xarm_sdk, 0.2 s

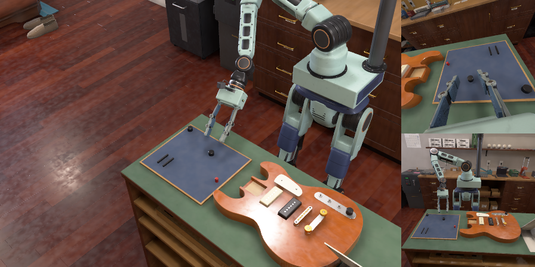R 469 -181 924, 79 14 -60, 17 -99 0, 52. Base. Camera 1390 715 2097, -51 -54 -67, -68 73 -7
arm.set_servo_cartesian([468.8, -181.3, 923.8, -179.6, -52.8, 9.3])
arm.set_gripper_position(321)
base.move(0.0, 0.0, 0.0)

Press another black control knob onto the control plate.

arm.set_servo_cartesian([472.0, -180.5, 922.8, -179.6, -52.8, 9.3])
base.move(-0.1, -0.1, 0.0)
